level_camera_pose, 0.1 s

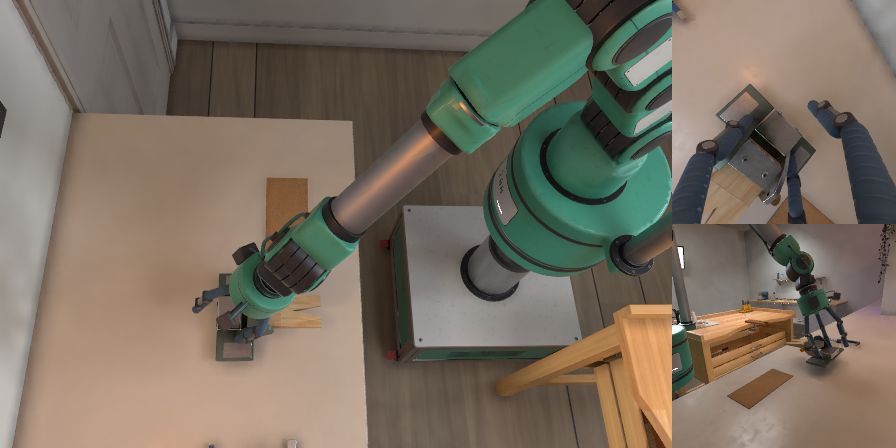R -100 1087 303, -42 91 -2, -91 -42 -4, 96. Camera 1156, 9 91 41, 100 -10 0
R475772326458591498409458496096

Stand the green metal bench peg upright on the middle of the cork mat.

R480771339459591499409459497056
